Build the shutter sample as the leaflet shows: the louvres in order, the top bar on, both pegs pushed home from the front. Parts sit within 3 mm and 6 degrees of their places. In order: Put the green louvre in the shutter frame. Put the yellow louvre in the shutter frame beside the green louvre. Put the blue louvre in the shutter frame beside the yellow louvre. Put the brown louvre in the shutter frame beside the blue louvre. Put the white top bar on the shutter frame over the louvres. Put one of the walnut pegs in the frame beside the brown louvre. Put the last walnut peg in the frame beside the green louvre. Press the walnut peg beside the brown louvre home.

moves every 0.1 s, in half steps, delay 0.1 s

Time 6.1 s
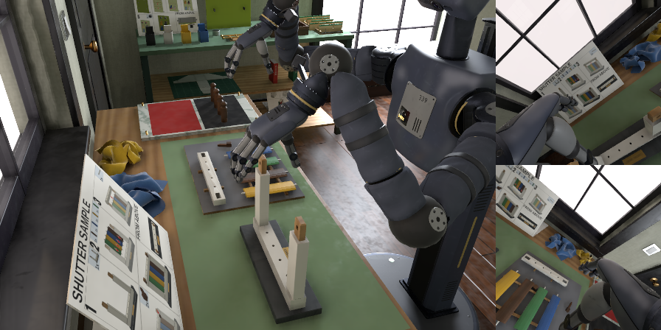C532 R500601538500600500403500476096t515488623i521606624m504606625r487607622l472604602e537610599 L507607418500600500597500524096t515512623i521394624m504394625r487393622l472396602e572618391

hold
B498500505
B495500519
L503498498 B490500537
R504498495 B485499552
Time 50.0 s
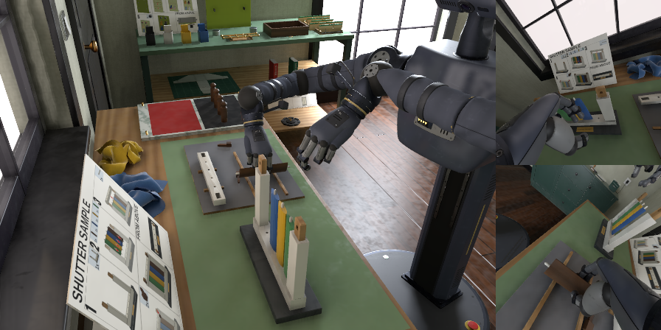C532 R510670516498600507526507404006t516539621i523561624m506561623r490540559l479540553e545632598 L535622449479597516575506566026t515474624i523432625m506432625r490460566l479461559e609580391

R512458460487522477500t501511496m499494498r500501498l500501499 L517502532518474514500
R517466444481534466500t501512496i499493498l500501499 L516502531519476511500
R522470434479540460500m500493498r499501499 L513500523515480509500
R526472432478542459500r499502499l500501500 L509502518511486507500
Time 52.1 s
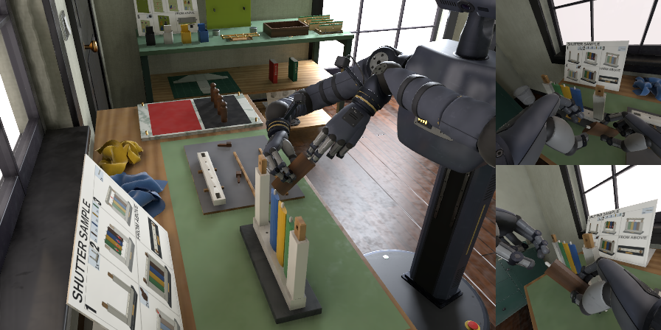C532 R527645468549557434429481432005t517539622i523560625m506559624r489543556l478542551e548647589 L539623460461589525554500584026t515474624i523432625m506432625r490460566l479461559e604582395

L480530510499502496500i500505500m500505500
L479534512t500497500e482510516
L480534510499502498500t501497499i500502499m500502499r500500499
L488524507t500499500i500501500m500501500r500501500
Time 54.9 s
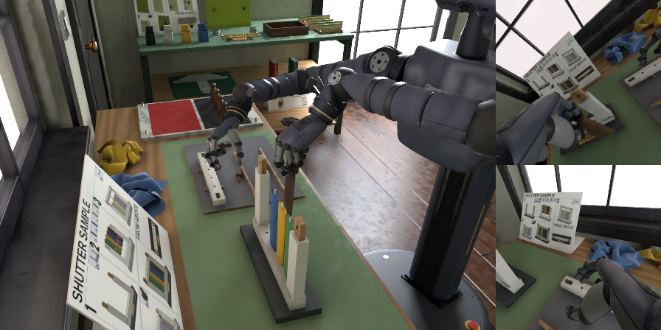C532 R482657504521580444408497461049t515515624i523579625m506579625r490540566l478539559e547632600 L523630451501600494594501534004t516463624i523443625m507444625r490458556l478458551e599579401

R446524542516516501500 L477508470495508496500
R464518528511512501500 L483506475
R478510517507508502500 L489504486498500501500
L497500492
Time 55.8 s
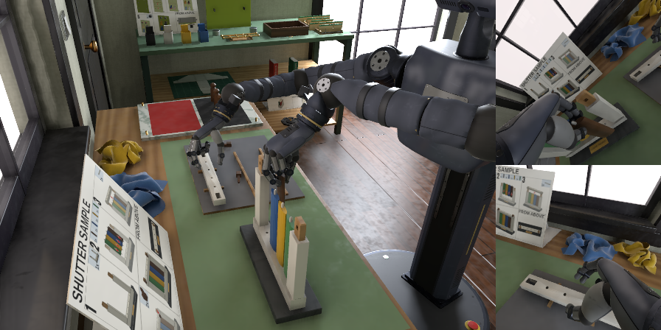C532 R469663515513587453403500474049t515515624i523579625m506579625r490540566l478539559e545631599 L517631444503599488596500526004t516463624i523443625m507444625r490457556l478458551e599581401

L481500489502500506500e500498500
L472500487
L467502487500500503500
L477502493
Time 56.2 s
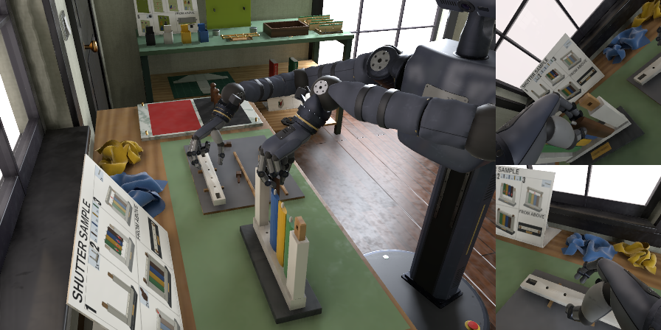C532 R469663515513587453403500474049t515515624i523579625m506579625r490540566l478539559e545631599 L513632442501599489596502526004t516463624i523443625m507444625r490457556l478458551e599581401

L489502496501500502500
hold
L500500500
hold
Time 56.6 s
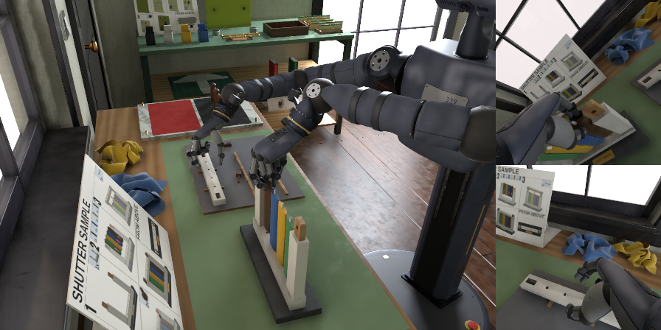C532 R469663515513587453403500474049t515515624i523579625m506579625r490540566l478539559e545631599 L510632441500599490596503526004t516463624i523443625m507444625r490457556l478458551e598582402

hold
hold
hold
L503500500
L503502500
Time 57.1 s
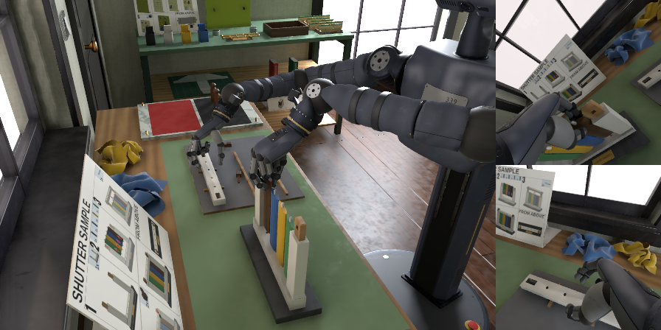C532 R469663515513587453403500474049t515515624i523579625m506579625r490540566l478539559e545631599 L510632441500599490596503526004t516463624i523443625m507444625r490457556l478458551e597582402

L501504502
hold
L501502502499500498500
L501504502
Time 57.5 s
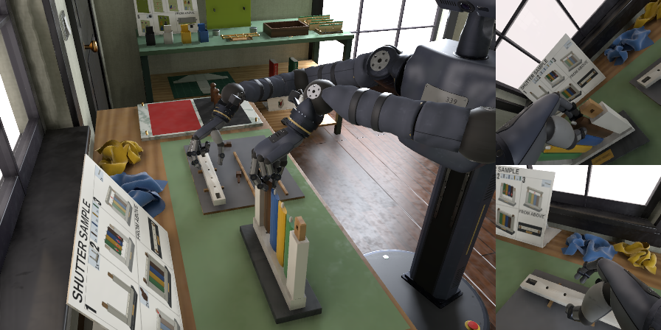C532 R469663515513587453403500474049t515515624i523579625m506579625r490540566l478539559e545631599 L510633442500599490596503526004t516463624i523443625m507444625r490457556l478458551e597582402

L500508500
L502512499
L502512499
L500510497
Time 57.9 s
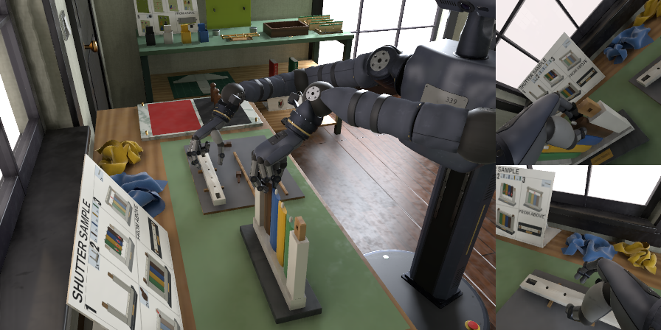C532 R469663515513587453403500474049t515515624i523579625m506579625r490540566l478539559e545631599 L510635442500599489596503526004t516463624i523443625m507444625r490457556l478458551e597583402

L499508498
L500508500
L501506502
hold
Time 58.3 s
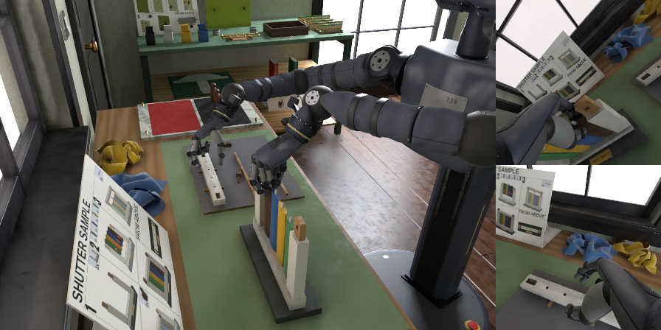C532 R469663515513587453403500474049t515515624i523579625m506579625r490540566l478539559e545631599 L510636442500599489596503526004t516463624i523444625m507444625r490457556l478458551e597584402

L500500500
hold
hold
hold
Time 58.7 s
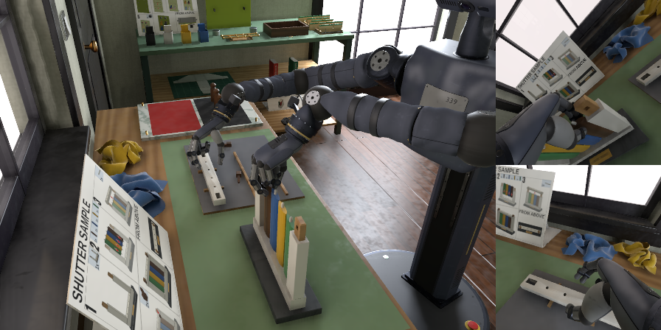C532 R469663515513587453403500474049t515515624i523579625m506579625r490540566l478539559e545631599 L510636442500599489596503526004t516463624i523444625m507444625r490457556l478458551e597584402

hold
Lt503482493i499508497m499510495
hold
hold
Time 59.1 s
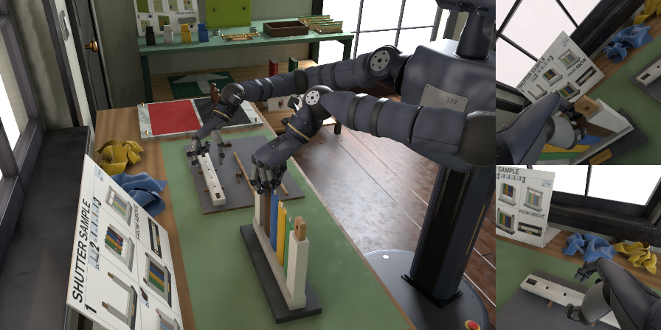C532 R469663515513587453403500474049t515515624i523579625m506579625r490540566l478539559e545631599 L510636442500599489596503526004t516463624i523444625m507444625r490457556l478458551e597584402

R500506500 Lt503479491i498510496m499511494
R500514500 Lt503474489i498512495m499513493
R501526502 Li497513495
R501534502503500500500t500504500i501496500m500496500 Lt503474488m498514493
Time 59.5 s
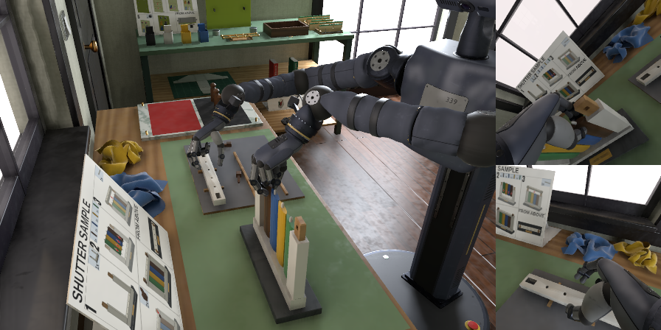C532 R469665515513587453403500474049t515515624i523579625m506579625r490540566l478539559e546632599 L510636442500599489596503526004t516463624i524444625m507444625r490457556l478458551e597584402

R501536502t500505500m500495500
R500532500t500501500i501500500m501500500
R500522500t500508499i499497499m500497499r500500499l501500499 L502500499
R500514500t500501500i500498500m500498500r501500500l501500500
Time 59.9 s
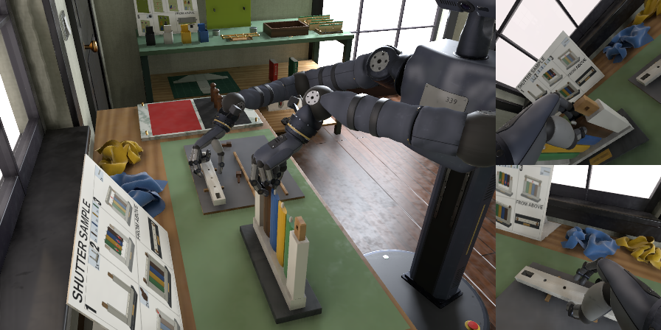C532 R469672515513588454403500474042t515518624i524576625m506575625r490540566l478539559e546634598 L510636442500599489596503526004t516462624i523443625m506444625r490457556l478458551e597584402

Rt500508499i499495500m500495499r500500499
Rt500498501i500500501m500500501r500500501
Rt500506500i500498500m500497500r500500499l500500499 Lt502480492i499511496m500510495
Rt501516497i499493499m500493499r500500497l500500498 Lt501493498i500504499m500503499
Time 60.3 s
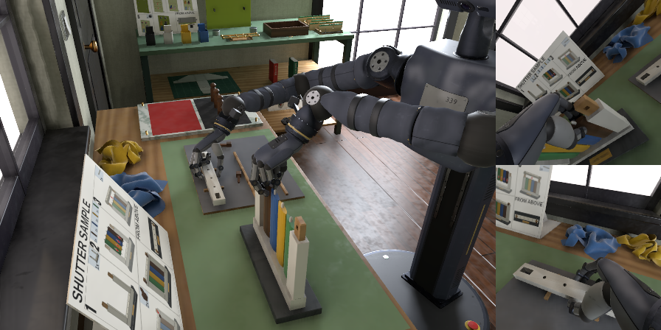C532 R469674515513588454403500474034t515523624i523573625m506572625r490540566l479539559e547635598 L510636442500599489596503526004t516462624i523443626m505445625r490457556l478458551e597584402

Rt502527492i499486497m499487496l500500497 Lt500501500i500499500m500499500
Rt502526491i499486497m499486495r500500497 Lt500502500i499498500m499498500
Rt502526491i499485497m499485495r500500497l501501498 Lt500503500i499497500m500497500
Ri498485496m500485495r500500497l501501498 Lt500503500i499496500m500496500
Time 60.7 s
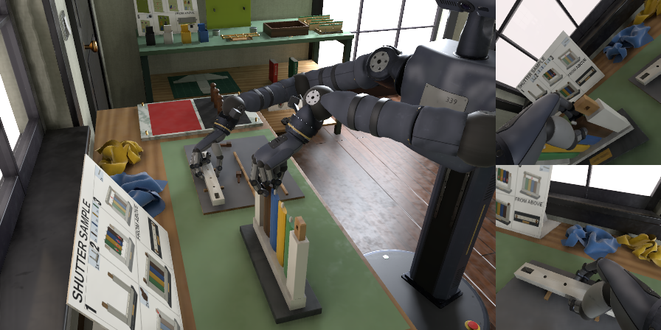C532 R469674515513588454403500474028t515527624i524571625m506571625r490540563l479539556e547635598 L510636442500599489596503526008t516465624i523441626m506443625r490457556l478458551e597584402

Rt503527491r500500497l500501498 L500500500t499508500i500491500m500491500r500502504l500502504
Rt503527490i499486496r500500497l500500498 Li501493500m500492500l500501503
Lr500502506l501502505
Rr500501498l500501498 Lm501498500l501501503
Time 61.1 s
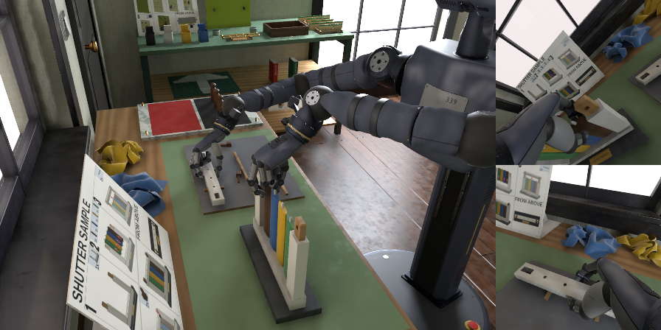C532 R469674515513588454403500474028t515527624i523570625m506570625r490540559l479541554e547635598 L510636442500599489596503526023t516472624i523433626m505434625r490458559l478460553e597584402

R500498500 L500498500t500501500r500500504
R502490499 L500490500r500500502l500500502
R503476498r499501499l500501499 L503478500r500500502
R506454495 L504460502r500500502l500500502
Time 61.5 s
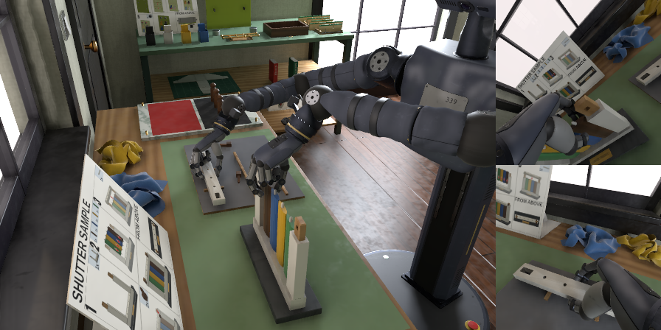C532 R469673515513588454403500474028t515527624i524570625m507570625r490541557l478541552e547635598 L510636442500599489596503526026t515474624i524432626m506432625r490459564l478461557e597584402

R510434490 L508446504
R515420481r500502499 L523448507l501500501
R519414472 L542458508t500505500i500496499m500496500l501500501
R524408466 L557468501503500500500t500513500i500487499m500487500r500501501
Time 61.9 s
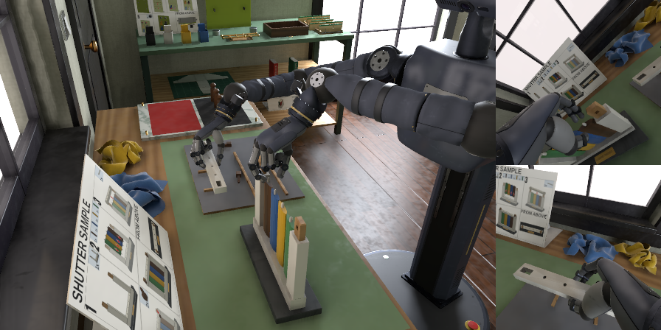C532 R471660513512588454403500474028t515527624i524570625m507570625r490542556l478542551e545631598 L512626443500599489596503526026t515474624i524432626m506432625r490459565l478461559e599579402

R528404461 L564478491504500502500i500488500e543482461
R529404459 L556482471507500502500e550488456
R531406458 L544482453510500500500e554498453
R533410454 L533480439510500500500
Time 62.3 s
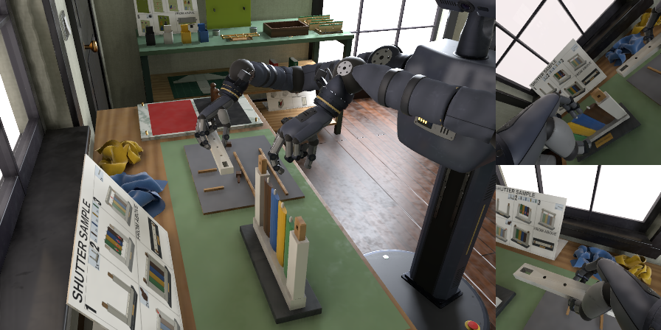C532 R477640505512588454403500474028t515527624i524570625m507570625r490543556l478542551e540628594 L525620440499600492596504527051t515486624i524420625m506420625r490460566l479461559e608576394

R535416447 L524478430511500501500
R536420442499500498500 L522478427513500500500
R536424439 L523478426514500502500
R538438432 L525478425512502503500
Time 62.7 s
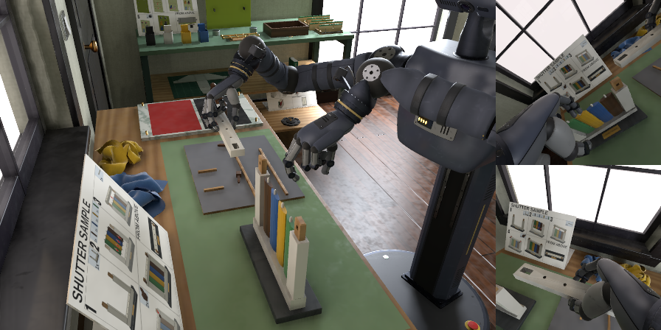C532 R484621493513588453403500475028t515527624i524570625m507570625r490543556l478542551e532624582 L531615426498600501596502527052t515487624i524420625m506419625r490460566l479461559e620578384

R539456424498498501500 L525476425511502501500e558508470
R540478415 L523476426511500501500
R541496410 L520474428511500501500
R542504404e485494423 L520476431511500501500
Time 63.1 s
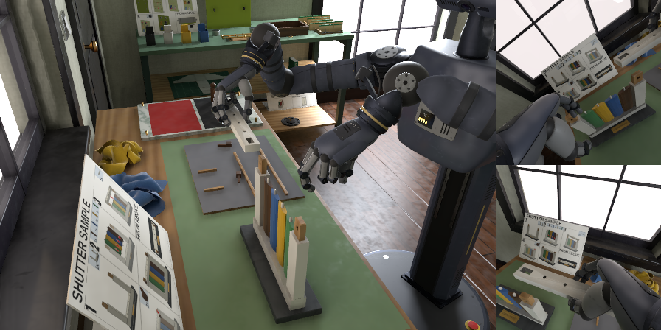C532 R493611476513587453403500474028t515527624i524570625m507570625r490543556l478542551e525621567 L536610410496599510596501526052t515487624i524420625m506419625r490460566l479461559e632581376

R542504401 L518476432511500501500
R542502404 L507482444510500503500
R540502405 L492488458507500502500
R539504404 L476498476
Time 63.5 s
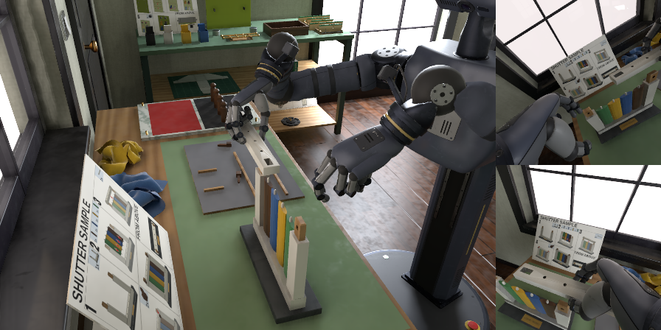C532 R502612455513587453404500474028t515527624i524570625m507570625r490543556l478542551e523620548 L539605396495598518597500526052t515487624i524420625m506419625r490460566l479461559e639584374

R539506404 L460504488502500499500
R538508412 L454508496
R532508424 L453508498
R524514446e511496459 L462506500
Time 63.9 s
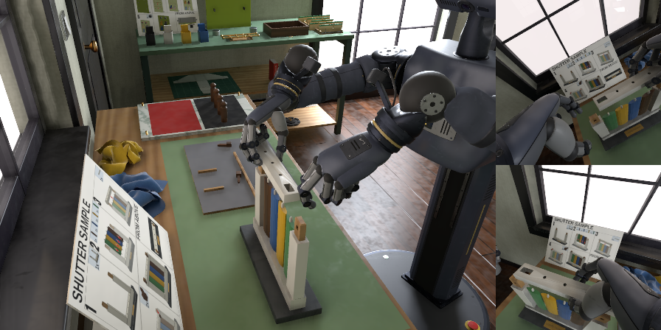C532 R510613434513587453404500474028t515527624i524570625m507570625r490543556l478542551e524618529 L531606392495598520597499526052t515487624i524420625m506419625r490460566l479461559e633584376

R515520468 L470506501
R508516484 L481504502
R502508496 L491500502
R500502500
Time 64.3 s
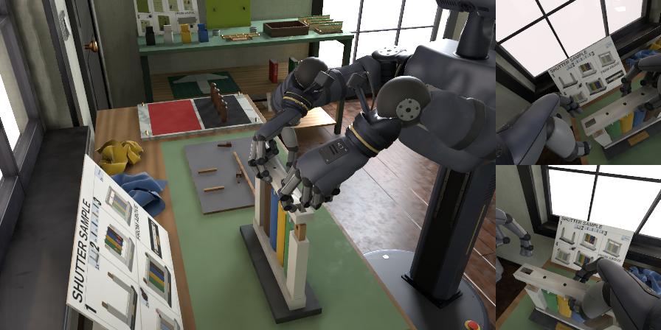C532 R514617425513587453404500474028t515527624i524570625m507570625r490543556l478542551e526618523 L525607392495598520597499526052t515487624i524420625m506419625r490460566l479461559e627584378

R501500502
hold
hold
hold
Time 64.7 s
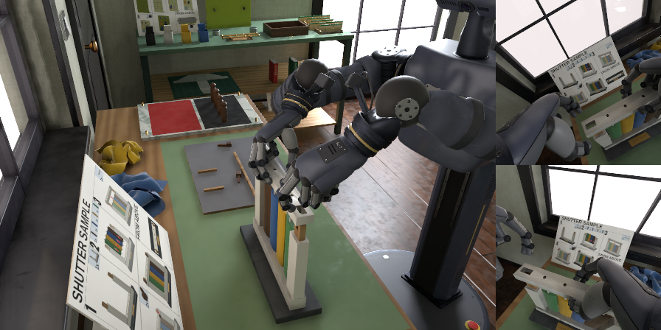C532 R514617425513587453404500474028t515527624i524570625m507570625r490543556l478542551e526619523 L524607392495598520597500526052t515487624i524420625m506419625r490460566l479461559e626584378

R501500502500502500500 L496510508t500499500i500501500m500501500
R504502505 L492522516e498500501
R504502505 L490532523
R502502506 L491536525t500496500i500504500m500504500
